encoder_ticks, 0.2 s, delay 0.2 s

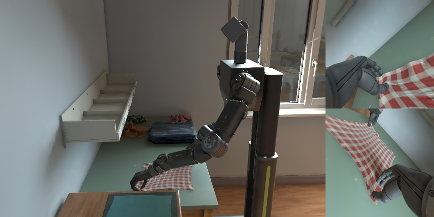R joints -24 13 -33 109 -24 -51 37, 294 -72 13, 0 0 -100, 99 14 0, 24, tips 13 22 105, 18 59 106, 3 58 105, -10 58 102, -23 60 92. L joints 30 26 -59 62 -17 -33 80, 598 203 18, 28 1 -96, -96 -9 -28, 27, tips 15 -19 104, 17 -59 105, 3 -58 105, -11 -59 102, -23 -61 92. Torso joints 843. Base. Camera 453 1501 867, 0 -95 -31, -100 0 -2
1778,2200,1668,3291,1776,1471,2471,24,13,22,105,18,59,106,3,58,105,-10,58,102,-23,60,92,2391,2339,1379,2749,1857,1675,2959,27,15,-19,104,17,-59,105,3,-58,105,-11,-59,102,-23,-61,92,843,0,0,2048

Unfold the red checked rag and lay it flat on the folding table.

1780,2200,1668,3285,1777,1472,2471,26,12,20,105,18,58,106,3,58,106,-10,58,102,-23,60,92,2417,2327,1381,2680,1864,1723,2953,26,9,-21,104,17,-59,105,4,-59,105,-10,-59,102,-23,-61,92,843,0,0,2048
